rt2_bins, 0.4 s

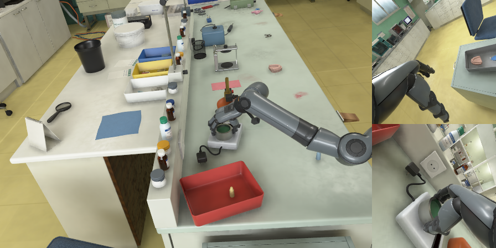R 395 -820 57, -15 -26 -95, 68 -73 9, 58, tips 17 11 124, 27 88 126, 6 84 125, -14 43 57. L 607 -14 259, 0 0 -100, -100 0 0, 96, tips 17 13 122, 29 -106 123, 6 -107 125, -18 -107 121. Camera 1103 -117 792, -50 -66 -56, -73 67 -14

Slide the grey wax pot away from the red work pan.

0 137 109 128 128 127 168 139 128 128 128 129 128 128 128 128 128 128 128 128 128 128 128 128 128 128 0 128 128 128 128 128 128 128 128 128 128 128 128
